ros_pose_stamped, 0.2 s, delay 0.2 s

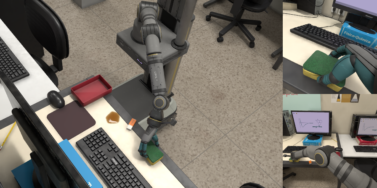R 471 547 24, 6 50 -87, 100 -3 5, 53, tips 13 5 104, 18 71 106, 3 71 106. Camera 1035 928 1218, -48 -42 -77, -76 64 12
pose: {position: {x: 0.4709, y: 0.5474, z: 0.0235}, orientation: {x: -0.687, y: -0.679, z: -0.202, w: 0.161}}
gripper: {position: 0.0535}
thumb: {thumb_x: 0.0127, thumb_y: 0.0053, thumb_z: 0.1045}
index: {index_x: 0.0177, index_y: 0.0714, index_z: 0.1055}
middle: {middle_x: 0.0035, middle_y: 0.0713, middle_z: 0.1055}

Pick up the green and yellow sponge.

pose: {position: {x: 0.4715, y: 0.5409, z: 0.0413}, orientation: {x: -0.681, y: -0.685, z: -0.200, w: 0.163}}
gripper: {position: 0.0250}
thumb: {thumb_x: 0.0137, thumb_y: 0.0257, thumb_z: 0.1025}
index: {index_x: 0.0178, index_y: 0.0590, index_z: 0.1045}
middle: {middle_x: 0.0035, middle_y: 0.0646, middle_z: 0.1045}
